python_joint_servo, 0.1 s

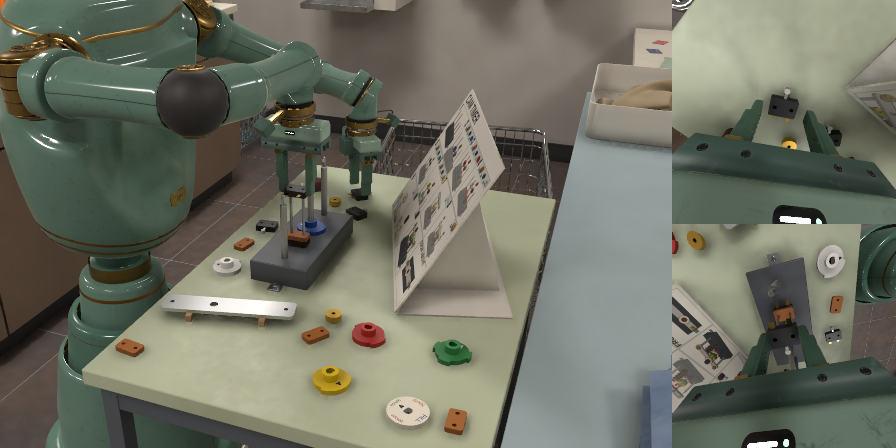R joints 102 20 -95 109 -120 102 -30, 412 -36 155, 0 0 -100, -100 7 0, 40. L joints 52 53 -54 109 103 -116 -58, 443 286 31, 0 0 -100, 60 -80 0, 57. Torso joints 309. Base. Camera 814 -1149 662, -26 86 -44, 96 29 0
right.servo_j([1.787, 0.357, -1.663, 1.906, -2.089, 1.787, -0.517])
right.gripper.move(0.040)
left.servo_j([0.900, 0.927, -0.943, 1.908, 1.797, -2.026, -1.009])
left.gripper.move(0.057)
torso.move(0.309)
base.move(0.000, 0.000, 0.000)

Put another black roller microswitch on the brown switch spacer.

right.servo_j([1.779, 0.355, -1.668, 1.905, -2.096, 1.781, -0.513])
right.gripper.move(0.028)
